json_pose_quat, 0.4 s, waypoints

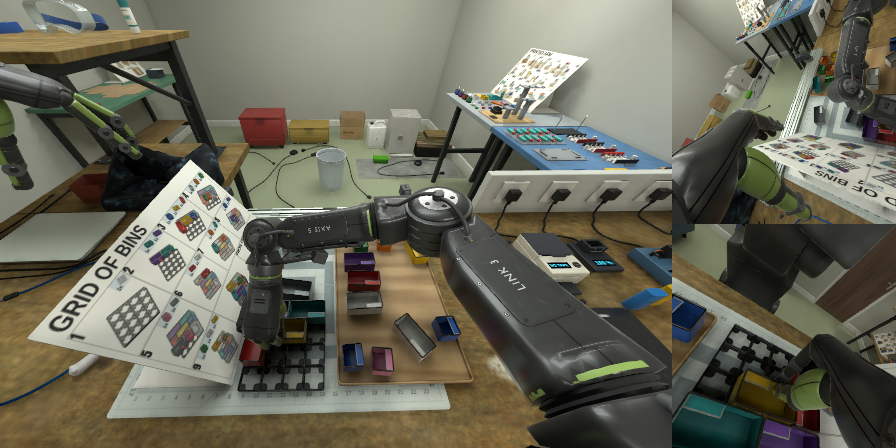R 281 112 46, -4 -3 -100, -99 15 4, 0, tips 15 41 125, 16 53 126, 7 45 65, -10 42 58, -22 41 52. L 397 337 386, 0 0 -100, -69 72 0, 96, tips 15 12 123, 21 -106 124, 4 -106 125, -13 -107 122, -28 -104 102. Base. Camera 106 1 540, 72 -3 -69, -4 -100 0
{"right": {"position": [0.281, 0.112, 0.046], "rotation": [0.027, 0.652, -0.758, -0.003], "gripper": 0.000, "thumb": [0.015, 0.041, 0.125], "index": [0.016, 0.053, 0.126], "middle": [0.007, 0.045, 0.065], "ring": [-0.010, 0.042, 0.058], "little": [-0.022, 0.041, 0.052]}, "left": {"position": [0.397, 0.337, 0.386], "rotation": [0.002, 0.374, -0.927, 0.000], "gripper": 0.096, "thumb": [0.015, 0.012, 0.123], "index": [0.021, -0.106, 0.124], "middle": [0.004, -0.106, 0.125], "ring": [-0.013, -0.107, 0.122], "little": [-0.028, -0.104, 0.102]}, "base": [0.000, 0.000, 0.000]}

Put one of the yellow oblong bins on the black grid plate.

{"right": {"position": [0.282, 0.112, 0.044], "rotation": [0.026, 0.652, -0.758, -0.003], "thumb": [0.016, 0.050, 0.122], "index": [0.018, 0.044, 0.123], "ring": [-0.011, 0.043, 0.058], "little": [-0.021, 0.041, 0.053]}, "left": {"position": [0.397, 0.337, 0.387]}}
